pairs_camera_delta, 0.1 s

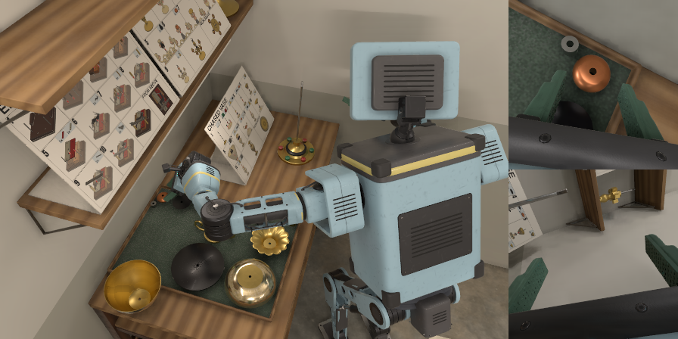R 365 -296 1526, -87 -49 0, 30 -54 -79, 110. L -325 83 1579, -62 51 60, 5 -74 67, 59. Base. Camera 1274, -1 -67 -74

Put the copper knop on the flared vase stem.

R: position x=+0 y=+0 z=+0 | L: position x=-1 y=+1 z=+0 rotation rx=+0.1 ry=+0.0 rz=+0.2 | base forward=+0 left=+0 turn_left=+0.0
